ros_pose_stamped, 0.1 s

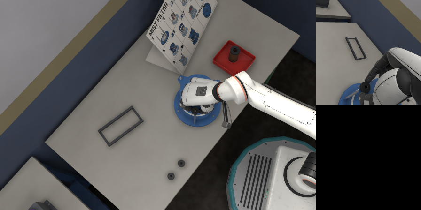R 562 -86 1055, 0 0 -100, 100 3 0, 15, tips 21 41 176, 22 92 178, 9 63 99, -14 59 87, -30 57 79. Camera 474 298 2308, 18 -27 -95, -95 -29 -9
pose: {position: {x: 0.5623, y: -0.0863, z: 1.0545}, orientation: {x: 0.695, y: 0.719, z: 0.002, w: 0.001}}
gripper: {position: 0.0146}
thumb: {thumb_x: 0.0213, thumb_y: 0.0413, thumb_z: 0.1758}
index: {index_x: 0.0223, index_y: 0.0915, index_z: 0.1776}
middle: {middle_x: 0.0089, middle_y: 0.0628, middle_z: 0.0987}
ring: {ring_x: -0.0138, ring_y: 0.0593, ring_z: 0.0875}
little: {little_x: -0.0302, little_y: 0.0569, little_z: 0.0790}

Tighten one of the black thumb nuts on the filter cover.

pose: {position: {x: 0.5623, y: -0.0860, z: 1.0548}, orientation: {x: 0.695, y: 0.719, z: 0.002, w: 0.001}}
gripper: {position: 0.0158}
thumb: {thumb_x: 0.0113, thumb_y: 0.0413, thumb_z: 0.1758}
index: {index_x: 0.0323, index_y: 0.0915, index_z: 0.1776}
middle: {middle_x: 0.0088, middle_y: 0.0627, middle_z: 0.0978}
ring: {ring_x: -0.0139, ring_y: 0.0593, ring_z: 0.0869}
little: {little_x: -0.0299, little_y: 0.0569, little_z: 0.0790}
